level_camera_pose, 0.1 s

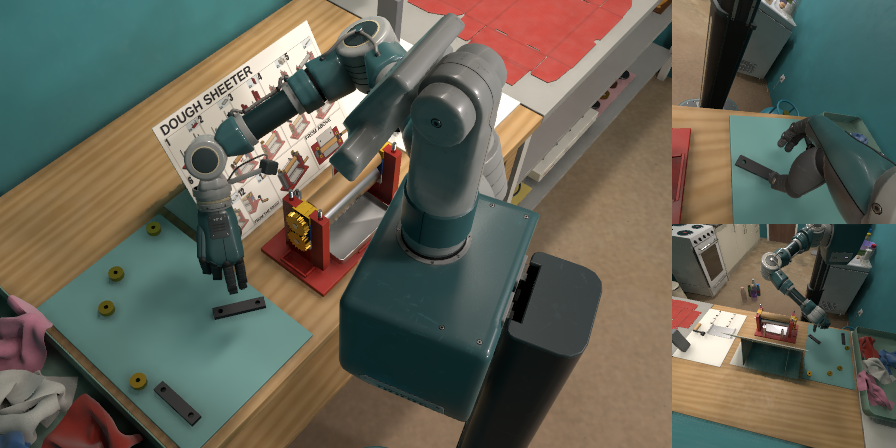R -177 1091 717, 0 100 -2, 20 -2 -98, 39, tips 15 19 124, 23 73 125, 7 73 126, -10 40 66, -22 39 60. Base. Camera 1220, 0 80 60, 100 0 0
R456773429500600498520498402039t500500500i500500500m500500500r500500500l500500500 B500500500

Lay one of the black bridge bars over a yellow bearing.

R455784428501600498526498403038r500501500
